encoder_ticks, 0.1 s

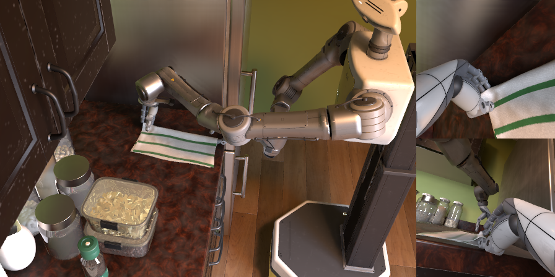R joints 32 18 -77 101 -67 -80 113, 554 68 944, 86 28 -42, 49 -22 85, 13, tips 16 32 133, 16 75 135, 7 47 79, -11 44 71. L joints 76 18 -53 49 77 -71 -47, 817 38 943, 17 26 -95, -14 96 23, 31, tips 15 -27 134, 24 -75 135, 6 -75 135, -11 -73 132. Torso joints 732. Camera 415 1296 2099, 10 -72 -69, -99 -14 1
2407,2255,1168,3199,1288,1141,3332,13,16,32,133,16,75,135,7,47,79,-11,44,71,2916,2253,1440,2605,2920,1242,1510,31,15,-27,134,24,-75,135,6,-75,135,-11,-73,132,732

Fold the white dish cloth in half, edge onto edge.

2401,2255,1156,3211,1282,1127,3327,17,15,27,134,16,73,136,7,46,80,-11,43,71,2925,2250,1442,2600,2922,1236,1512,29,15,-28,134,25,-74,135,6,-73,135,-11,-73,132,733
